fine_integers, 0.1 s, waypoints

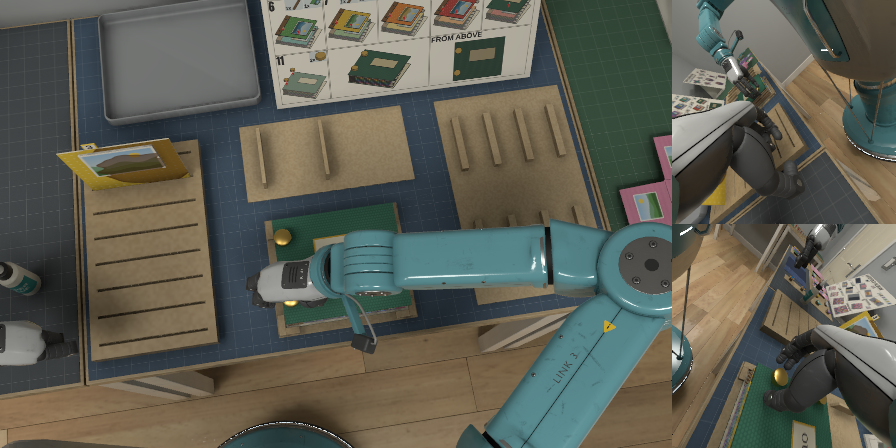R 382 -106 57, 0 -1 -100, 25 97 -1, 43, tips 15 18 124, 24 75 125, 7 76 125. L 345 227 93, 0 0 -100, -1 100 0, 23, tips 16 -20 106, 17 -73 107, 6 -44 74. Base. Camera 199 -143 979, 29 -4 -95, -14 -99 0
38230,-10585,5732,3988,31155,-89,4311,1504,1768,12398,2420,7543,12505,671,7616,12477,34490,22674,9326,167,-31396,-22,2314,1623,-2027,10635,1653,-7303,10733,650,-4380,7389,0,0,0

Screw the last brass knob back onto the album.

38249,-10542,5812,-8165,30276,-97,4312,1435,1806,12395,2418,7469,12501,671,7738,12459,34566,22726,9336,150,-31479,-3,2404,1635,-1989,10678,1688,-7352,10804,652,-4390,7344,39,2,0
